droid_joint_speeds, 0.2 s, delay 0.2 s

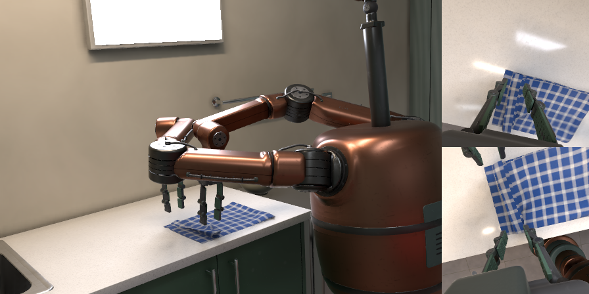R joints 126 -3 -92 56 -66 77 -99, 435 315 988, 17 0 -99, 1 -100 0, 45. L joints 82 71 -63 101 97 -95 -131, 628 326 989, 0 0 -100, 1 -100 0, 43. Torso joints 337. Camera -757 1188 1494, 77 -61 -19, -62 -78 -7

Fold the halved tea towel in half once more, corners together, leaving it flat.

[0.19, 0.51, 0.03, 0.54, 0.15, 0.05, 0.09, 0.64, 0.20, 0.02, 0.07, -0.50, 0.04, -0.29, -0.44, 0.64, -0.004]
